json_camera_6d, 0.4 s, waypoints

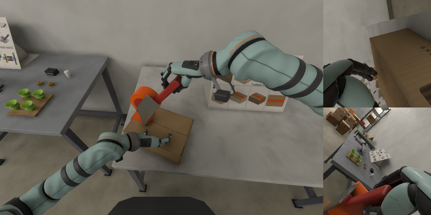R 25 -60 406, -32 47 82, -85 -52 -3, 16, tips 14 24 104, 18 52 105, 3 52 104. L -17 108 557, 27 -23 94, -95 -20 22, 81, tips 13 10 103, 18 -89 104, 3 -90 105. Base. Head 0 45. Camera 619, 0 -64 -77
{"right": {"position": [0.025, -0.060, 0.406], "rotation": [-0.418, 0.711, -0.566, -0.851, -0.524, -0.029], "gripper": 0.016, "thumb": [0.014, 0.024, 0.104], "index": [0.018, 0.052, 0.105], "middle": [0.003, 0.052, 0.104]}, "left": {"position": [-0.017, 0.108, 0.557], "rotation": [-0.134, 0.953, 0.271, -0.955, -0.198, 0.222], "gripper": 0.081, "thumb": [0.013, 0.010, 0.103], "index": [0.018, -0.089, 0.104], "middle": [0.003, -0.090, 0.105]}, "base": [0.000, 0.000, 0.000], "head": [-0.001, 0.781]}

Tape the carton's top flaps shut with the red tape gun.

{"right": {"position": [0.077, -0.040, 0.395], "rotation": [-0.418, 0.711, -0.565, -0.843, -0.535, -0.050], "gripper": 0.001, "thumb": [0.016, 0.054, 0.091], "index": [0.017, 0.033, 0.097], "middle": [0.004, 0.040, 0.098]}, "left": {"position": [-0.023, 0.125, 0.563], "rotation": [-0.186, 0.941, 0.282, -0.923, -0.266, 0.279], "gripper": 0.081, "thumb": [0.013, 0.010, 0.103], "index": [0.018, -0.089, 0.104], "middle": [0.003, -0.089, 0.106]}, "base": [0.000, 0.000, 0.000], "head": [-0.001, 0.781]}
